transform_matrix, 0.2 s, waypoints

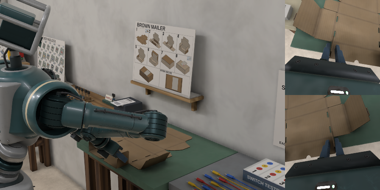R 378 -101 37, 66 0 -75, -1 -100 0, 17. L 378 108 35, 66 0 -75, -1 -100 0, 17. Base. Camera -481 -1338 768, 59 75 -30, 78 -62 -2
right matrix: 0.751 -0.005 0.661 0.378 -0.003 -1.000 -0.004 -0.101 0.661 0.001 -0.751 0.037; gripper: 0.017
left matrix: 0.751 -0.010 0.661 0.378 -0.009 -1.000 -0.005 0.108 0.661 -0.002 -0.751 0.035; gripper: 0.017
base: 0.000 0.000 0.000

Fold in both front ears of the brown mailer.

right matrix: 0.743 -0.005 0.669 0.377 -0.006 -1.000 -0.001 -0.102 0.669 -0.004 -0.743 0.035; gripper: 0.000
left matrix: 0.745 -0.006 0.667 0.379 -0.004 -1.000 -0.005 0.108 0.667 0.001 -0.745 0.034; gripper: 0.000
